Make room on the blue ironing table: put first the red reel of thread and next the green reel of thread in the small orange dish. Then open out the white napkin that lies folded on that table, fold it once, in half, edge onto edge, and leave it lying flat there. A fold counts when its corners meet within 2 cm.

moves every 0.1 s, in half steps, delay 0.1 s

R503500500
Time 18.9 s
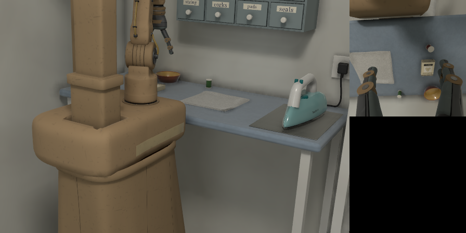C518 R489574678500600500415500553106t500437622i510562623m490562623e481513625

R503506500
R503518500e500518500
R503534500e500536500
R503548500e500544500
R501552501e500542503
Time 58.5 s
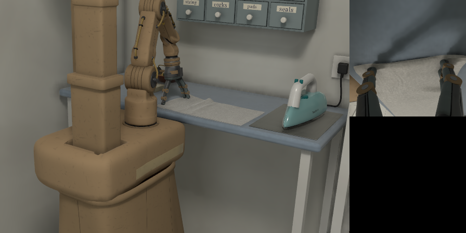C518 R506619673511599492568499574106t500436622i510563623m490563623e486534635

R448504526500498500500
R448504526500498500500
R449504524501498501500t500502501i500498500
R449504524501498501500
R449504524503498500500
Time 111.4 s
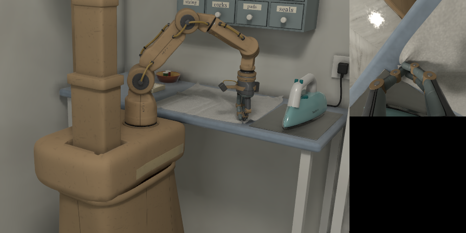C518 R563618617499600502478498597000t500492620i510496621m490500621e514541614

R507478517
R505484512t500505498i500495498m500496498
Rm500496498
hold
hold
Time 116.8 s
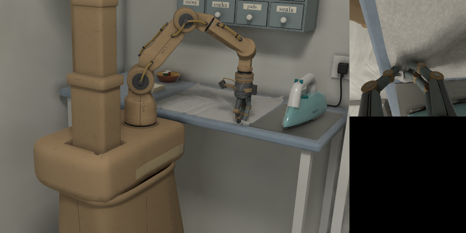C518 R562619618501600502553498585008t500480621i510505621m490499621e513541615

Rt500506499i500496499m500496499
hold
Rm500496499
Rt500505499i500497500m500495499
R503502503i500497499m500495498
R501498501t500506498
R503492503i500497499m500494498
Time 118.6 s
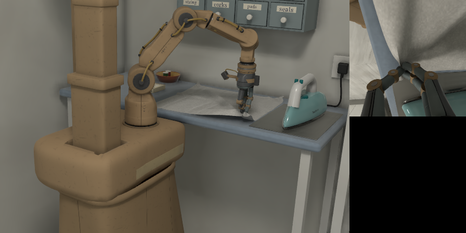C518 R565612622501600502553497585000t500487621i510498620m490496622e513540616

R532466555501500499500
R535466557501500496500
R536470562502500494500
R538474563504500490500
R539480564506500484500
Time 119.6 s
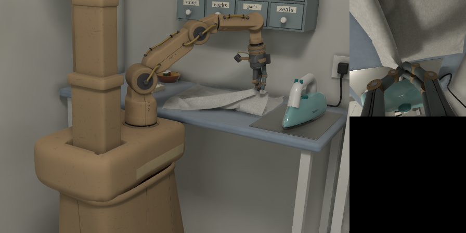C518 R583601654521597510551481584000t500487621i510498620m490496622e522552630

R538526563517500472500
R538528560515500474500
R538532560516498476500
R535534560514498481500
R536534559512500484500
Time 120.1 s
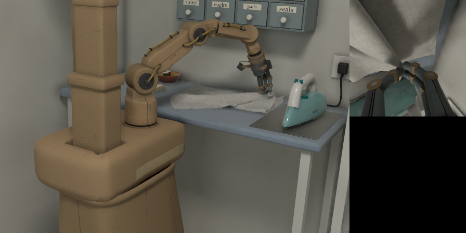C518 R593608671542588522544459580000t500487621i510497620m490496622e522554634

R534532555509500487500
R530528545508498491500
R522518530508498494500
R511508512
R503502503501500499500
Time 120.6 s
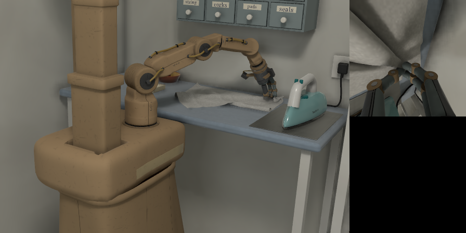C518 R601615684550581530539448576000t500487621i510497620m490496622e526567640

hold
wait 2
Rt500507498i500498499m500496497
Rt500503499i500505501m500504499
Rt500499501i500514503m500514501
Rt500496501i500516502m500518501
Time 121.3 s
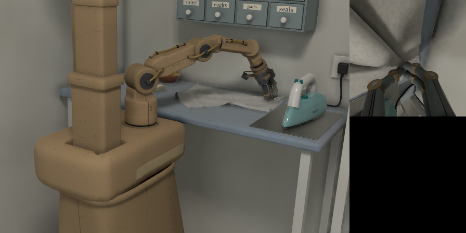C518 R601615685551581530538447576000t500488621i510499621m490498622e526567641

Rt500495502i500514502m500517501
Rt500497501i500508501m500510501
hold
Rm500501500
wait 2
R504500501506506500500
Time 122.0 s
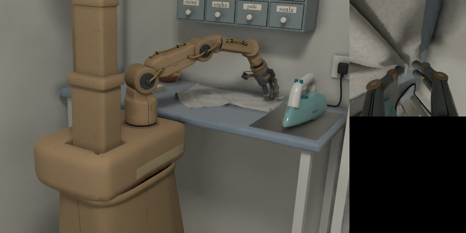C518 R601615685551581530538447576016t500484622i510515623m490515623e526567641

R512502505517520499500
R517502507527530500500
R519502509530532500500
R522500509531532501500
R522500511533532502500
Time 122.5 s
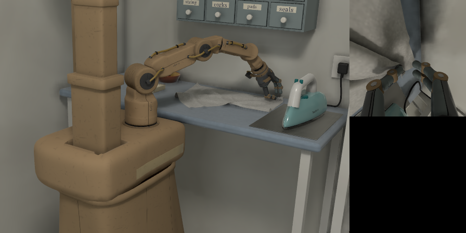C518 R605616686558574533553434554016t500484622i510515623m490515623e526567641

R523502510536530502500
R522502511536528502500
R520502510534526501500
R520500510534524501500
R516494506528520501500
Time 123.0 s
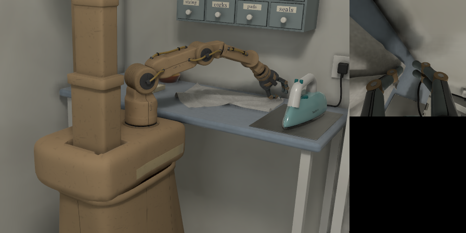C518 R611616690566564539564424515016t500484622i510515623m490515623e527571641

R507478501
R501464499
R500460500500500500500
R500466500
hold
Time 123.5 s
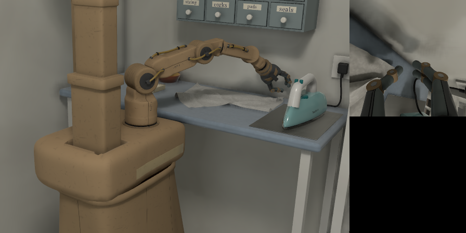C518 R612608690569560540565424503016t500484622i510515623m490515623e527569641

R501496499
hold
hold
R477498490490494502500t500495500i500505500m500505500
R449494482478486507500t500492500i500508500m500508500
R423492472467476510500
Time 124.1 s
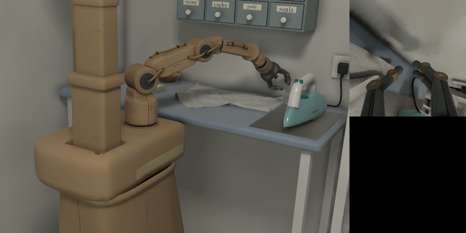C518 R610607689568562540565424506017t500484622i510515623m490515623e526565640

R406492465458468511500
R396492464453460511500
R393496464451454513500
R395498465454448513500
R396500467457446512500
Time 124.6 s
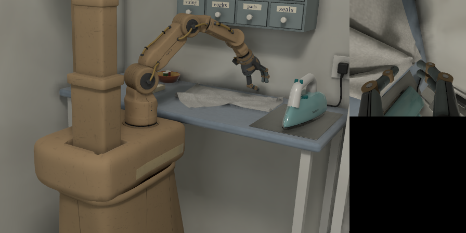C518 R585605680550581531561441553031t500476622i510522623m490523623e513546635

R396500467460444515500
R397500468461442516500
R396504469464440516500
R395506471467440519500
R395508471470440519500
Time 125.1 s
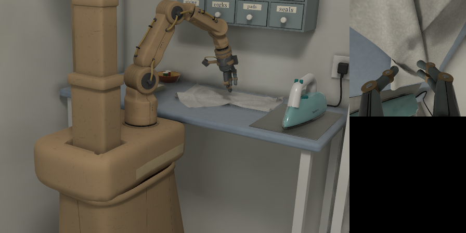C518 R556605671527594520526473593032t500476622i510523623m490523623e500536629

R396512472471438520500
R399516475476440521500
R407518479481448521500
R428522482488466516500
R454526489494482510500
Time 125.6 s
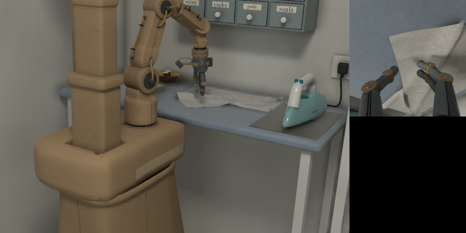C518 R528609664504600505476496597032t500476622i510523623m490523623e491532625

R477520496
hold
hold
R503500500
hold
hold
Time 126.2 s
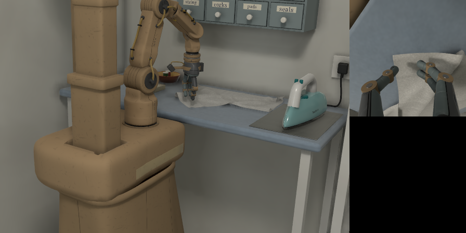C518 R521612662500600502468498595032t500476622i510523623m490523623e490532625

R504514501499498501500
R504526501
R504528501
R504524501
R503518500
R503514500
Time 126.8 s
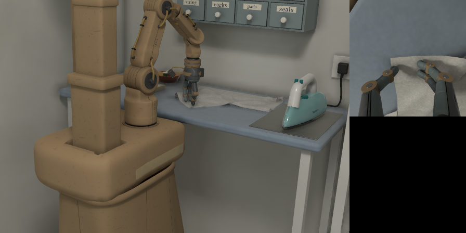C518 R521618662499600502467498595032t500476622i510523623m490523623e492533627

hold
hold
R501506501t500502500i500497500m500498500
Rt500504500i500495500m500495500
hold
Rt500501500i500495500m500496500
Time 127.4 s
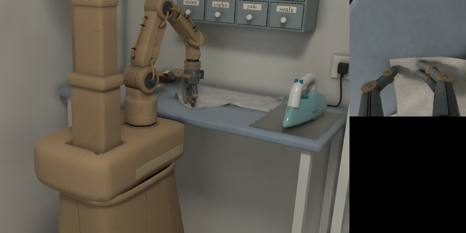C518 R521619662499600502467498594030t500477622i510522623m490520623e493533628

Rt500499500i500494500m500496500
Rm500496500
Ri500494499m500496500
Rm500496500
Rt500499500i500494499m500496500
R503506500i500495500m500496500
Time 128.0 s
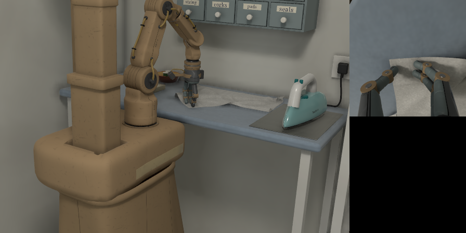C518 R521619662499600502467498594024t500476621i510516623m490514623e493533628

Rm500495500
Ri500496500
Rt500499501i500496500m500495500
Ri500495500m500495500
Rm500495500
Ri500495500m500495500
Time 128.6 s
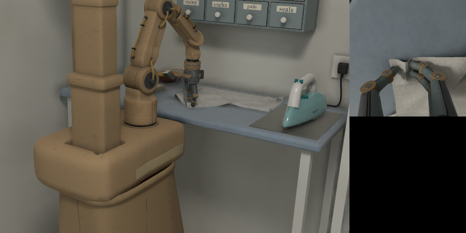C518 R521619663499600502467498594019t500476622i510510623m490509623e493533628

Ri500495500m500495500
Ri500495500m500495500
Ri500495500m500495500
Ri500495500m500495500
Ri500495500m500495500
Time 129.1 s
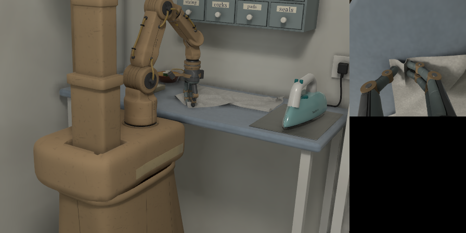C518 R521619663499600502467498595014t500476622i510505623m490503623e493533628

Ri500495500
Rt500503500i500498499m500497499
Rt500508498i500495497m500495497
Rt500513497i500492496m500492496
Rm500493496
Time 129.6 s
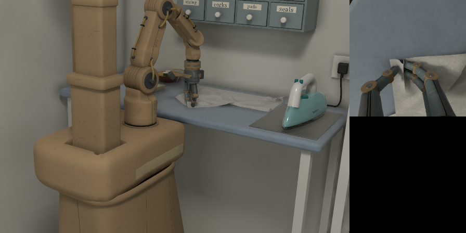C518 R521619662499600502467498595006t500478621i510499622m490498622e493533628

hold
Rt500506498i500496498m500496498
Ri500496499
hold
R501500501
R501496501t500506498
R503488503
R503480505m500496498
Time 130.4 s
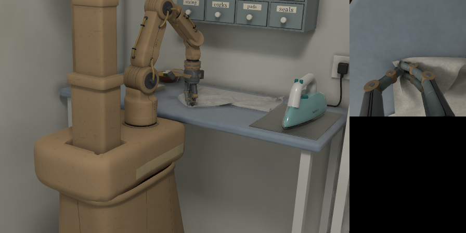C518 R521619662499600502467498594000t500484620i510495621m490495620e493533628

R502472513t500507498
R503466518
R504474514
R503490505i500496498
hold
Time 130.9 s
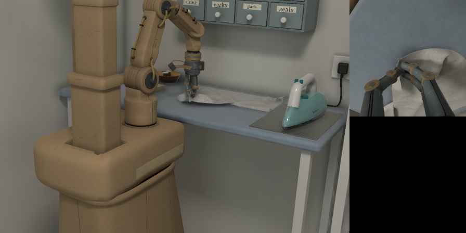C518 R522612666499600502467498594000t500484620i510495621m490495621e491533627

hold
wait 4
R503486518501508499500
R500470540503516497500
R498462554505522497500
R499462561508524497500
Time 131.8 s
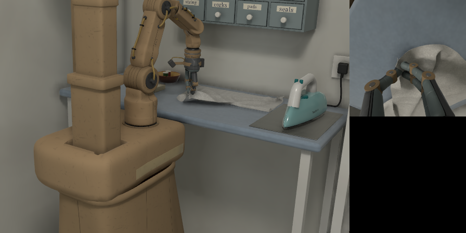C518 R522609670501600503473498596000t500484620i510495621m490495621e491533629

R501466565511526497500
R503474566515526495500
R505482566521526495500
R505488566522526496500
R508496563525526496500
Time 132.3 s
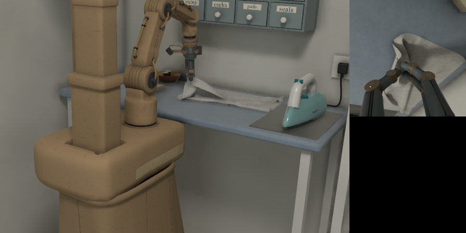C518 R521600688507599513497487599000t500484620i510495621m490495621e492535634

R509504562527526497500
R512510559527524497500
R512516556528522498500
R510522555530522500500
R513524554530522500500
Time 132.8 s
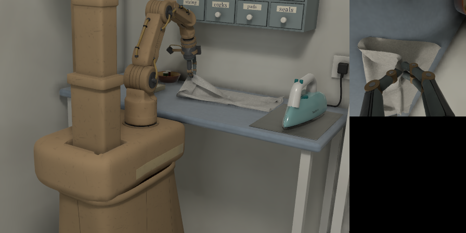C518 R523602705515593533519465592000t500484620i510495621m490495621e492538639

R515528556530522500500
R515534556530522502500
R515538559527520505500
R516538557524518506500
R516534549520514504500
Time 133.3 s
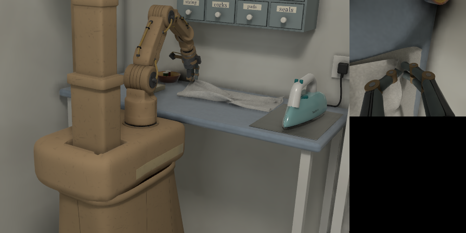C518 R527610721522583552537444574000t500484620i510495621m490495621e494543646

R512526535513512503500
R508514518509506502500
R503506505
R503502500500500500500
hold
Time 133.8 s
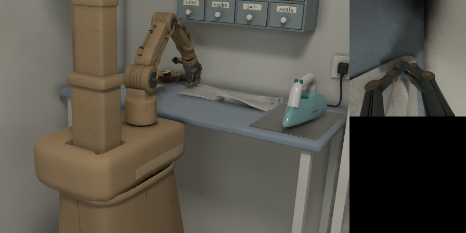C518 R529615729524577558545438564000t500484620i510495621m490495621e496548652

hold
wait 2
R501498499
hold
R501498499
hold
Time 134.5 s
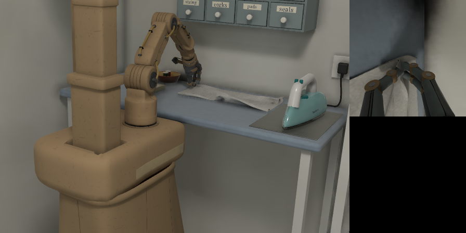C518 R529615729524578558545438565000t500485620i510495621m490495621e496548652

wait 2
Rt500506499i500498499m500498499
Rt500503500i500507501m500507501
Rt500499501i500518502m500518502
Rt500497501i500520501m500521502
Ri500517502
Ri500510501
Rt500499501
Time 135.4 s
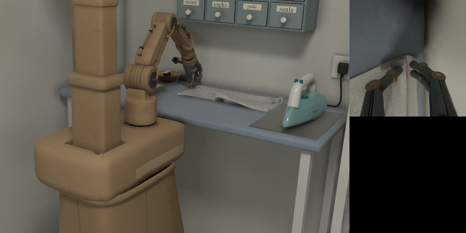C518 R529615729524578558545438565015t500483621i510512623m490513623e496548652

hold
hold
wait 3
R501488499502504504500
R498468496505514510500
R494466495510528519500
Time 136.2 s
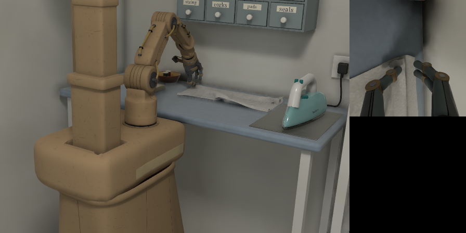C518 R529613729524578558548438563020t500482622i510517623m490517623e496548652

R493482496515542532500
R493498496516552539500
R493502496517554542500
R493502496517554542500
R493502496517556542500
